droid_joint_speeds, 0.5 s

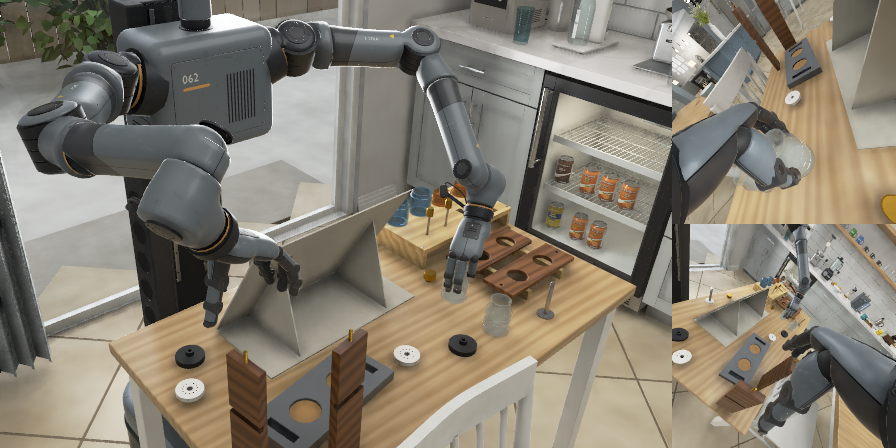R joints 77 59 -53 57 120 -98 -78, 638 -296 384, 0 0 -100, -14 99 0, 96, tips 17 -13 122, 29 106 123, 6 107 125, -18 107 121. L joints 58 78 -85 92 127 -34 -63, 542 318 93, 0 0 -100, -47 88 0, 50, tips 17 -14 124, 27 -81 125, 6 -80 125, -13 -41 58. Torso joints 679. Base. Camera 1259 -703 937, -64 58 -51, 66 75 3

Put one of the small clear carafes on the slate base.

[-0.01, 0.00, 0.00, 0.01, 0.00, 0.01, 0.00, 0.00, 0.000, 0.000, 0.000, 0.000, 0.000, 0.000, 0.000, 0.000, 0.000, 0.000, 0.000, 0.000, 0.16, -0.24, -0.04, 0.07, -0.20, -0.06, 0.15, 0.64, 0.000, 0.000, 0.000, 0.000, 0.000, 0.000, 0.000, 0.000, 0.000, 0.000, -0.002, -0.003, 0.007, 0.000, 0.000, 0.000]
